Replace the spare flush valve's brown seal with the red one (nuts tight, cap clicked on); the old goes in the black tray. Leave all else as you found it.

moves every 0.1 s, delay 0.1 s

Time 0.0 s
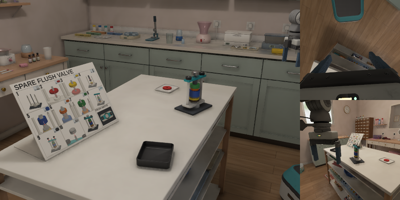C520 R683594633501600501514501401110e774516645

hold
B500500503
B502500512
B504500526
B505500542
R500500499 B507500559
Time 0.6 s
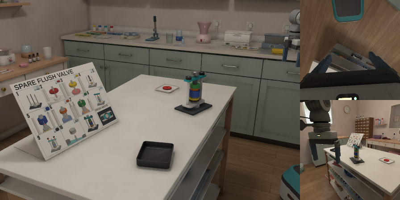C520 R683594631501600501516501401110e773516645

B509501573
R500500498 B510501586
B511501598
B513503605
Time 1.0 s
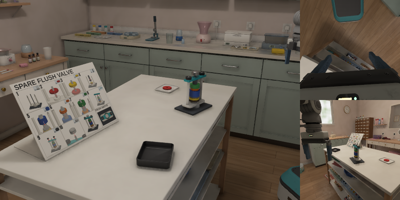C520 R683594616501600501529501404110e771516642

R499501498 B513503610
R500500500500499500500 B511502613
B513506610
B512505605
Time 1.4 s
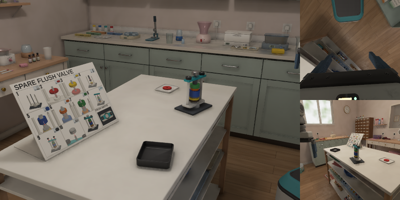C520 R688594593500600501550501413110e768516636

B509504597
B510507584
R500502496 B507507569
B504506557
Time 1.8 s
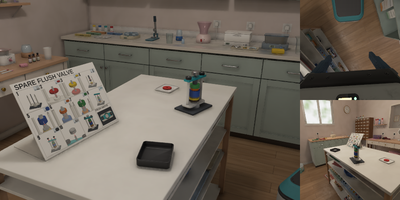C520 R698594568500600502568501427110e766516630

B503509541
R500501497500501500500 B500509525
B499509513
R499499503 B503509506
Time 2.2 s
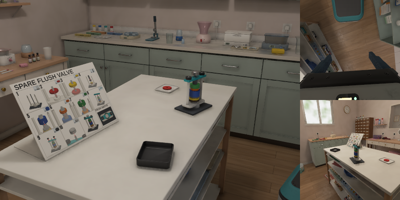C520 R704594559500600502576501435110e765516627

B510509503
B517509498
B524508492
B530507486
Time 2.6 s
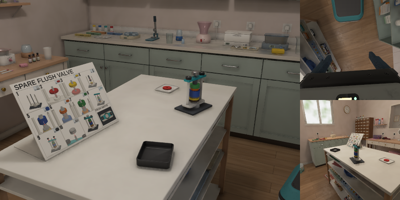C520 R704594553500600501578501437110e763516623

B536507484
B542506483
B547505482
B550504482
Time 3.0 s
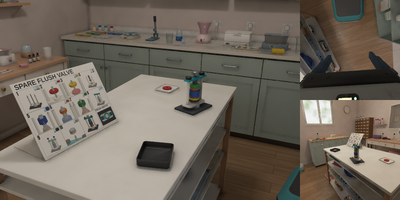C520 R695594540500600501578501438110e753516611

B553504482
B555503482
B556502482
B556501482
